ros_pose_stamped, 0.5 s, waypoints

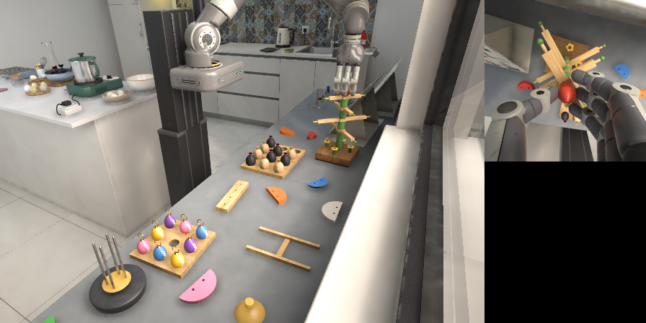R 590 215 1107, 0 0 -100, 15 -99 0, 24, tips 0 -22 175, 30 17 177, 0 25 179, -30 18 176. Base. Camera 839 -1044 1451, -45 76 -48, 87 49 -3
pose: {position: {x: 0.5899, y: 0.2148, z: 1.1069}, orientation: {x: 0.997, y: 0.073, z: -0.001, w: 0.000}}
gripper: {position: 0.0235}
thumb: {thumb_x: 0.0000, thumb_y: -0.0221, thumb_z: 0.1747}
index: {index_x: 0.0303, index_y: 0.0173, index_z: 0.1767}
middle: {middle_x: 0.0000, middle_y: 0.0247, middle_z: 0.1789}
ring: {ring_x: -0.0303, ring_y: 0.0175, ring_z: 0.1765}
base: {forward: 0.0000, left: 0.0000, turn_left: 0.000}

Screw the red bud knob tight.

pose: {position: {x: 0.5901, y: 0.2140, z: 1.1056}, orientation: {x: 0.991, y: -0.136, z: -0.001, w: 0.000}}
gripper: {position: 0.0086}
thumb: {thumb_x: 0.0000, thumb_y: -0.0163, thumb_z: 0.1730}
index: {index_x: 0.0303, index_y: 0.0180, index_z: 0.1768}
middle: {middle_x: 0.0000, middle_y: 0.0151, middle_z: 0.1765}
ring: {ring_x: -0.0303, ring_y: 0.0183, ring_z: 0.1766}
base: {forward: -0.0001, left: 0.0000, turn_left: 0.000}
